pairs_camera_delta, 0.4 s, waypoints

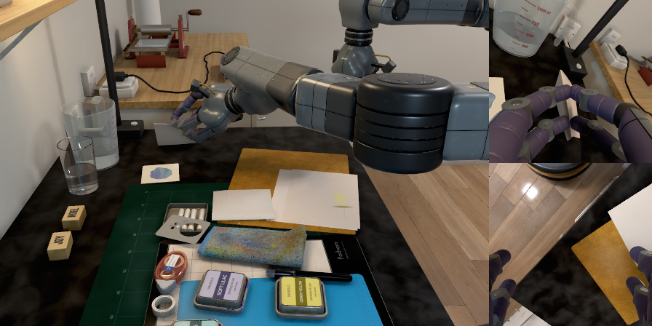R 250 -107 1087, 0 88 47, -68 35 -65, 151, tips 22 -87 176, 22 87 176, -22 87 176, -22 -87 176. L -147 -103 1110, -70 17 69, 24 -86 45, 0, tips 22 6 176, 22 -6 176, -22 -8 174, -22 9 173. Camera 1267, 0 -88 -47

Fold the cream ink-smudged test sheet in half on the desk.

R: position x=+0 y=+0 z=+0 | L: position x=+1 y=+18 z=-5 rotation rx=+14.5 ry=+4.5 rz=+0.0 thumb thumb_x=+0 thumb_y=-31 thumb_z=-19 index index_x=+0 index_y=+44 index_z=-31 middle middle_x=+0 middle_y=+36 middle_z=-24 ring ring_x=+0 ring_y=-35 ring_z=-23
